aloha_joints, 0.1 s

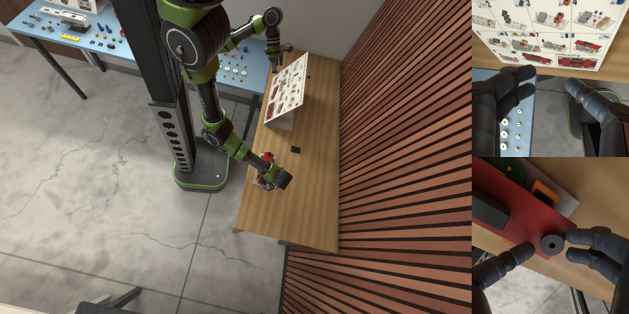R joints 25 4 73 22 -107 37, 408 -333 49, 3 -4 -100, 49 -87 5, 30, tips 0 -24 130, 12 24 130, -12 23 131. L joints 0 -14 142 31 -109 86, 404 187 352, 43 16 -89, -14 -96 -24, 32, tips 0 25 146, 12 -24 147, -12 -24 147. Torso joints 838. Base. Camera 168 -653 1069, 7 40 -91, 99 7 11
[-0.008, -0.252, 2.486, 0.546, -1.901, 1.505, 0.26, 0.000, 0.025, 0.146, 0.012, -0.024, 0.147, -0.012, -0.024, 0.147, 0.434, 0.072, 1.277, 0.384, -1.871, 0.637, 0.24, 0.000, -0.024, 0.130, 0.012, 0.024, 0.130, -0.012, 0.023, 0.131, 0.838, 0.000, 0.000, 0.000]

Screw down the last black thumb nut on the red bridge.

[-0.008, -0.252, 2.487, 0.546, -1.901, 1.505, 0.25, 0.000, 0.025, 0.146, 0.012, -0.025, 0.146, -0.012, -0.025, 0.146, 0.343, 0.113, 1.225, 0.031, -1.990, 0.046, 0.24, 0.000, -0.025, 0.129, 0.012, 0.023, 0.130, -0.012, 0.023, 0.131, 0.838, 0.000, 0.000, 0.000]
